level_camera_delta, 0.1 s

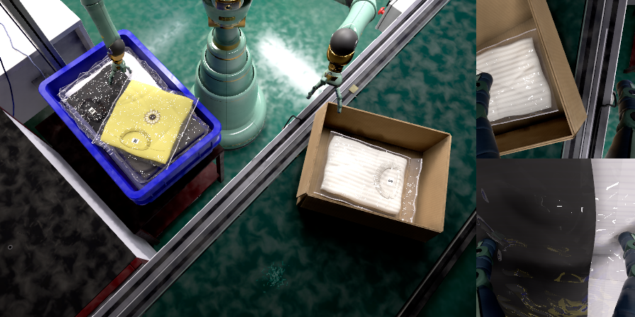R -435 1278 787, -15 98 -15, 70 21 68, 83, tips 0 -49 96, 0 49 96. L 272 883 474, -13 80 -58, -75 31 59, 83, tips 0 50 96, 0 -49 97. Camera 1486, 3 94 33, 100 -4 0

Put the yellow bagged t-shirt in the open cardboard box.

R500500500500500500489t500503502i500498501 L452507524502516501500t500500500i500500500
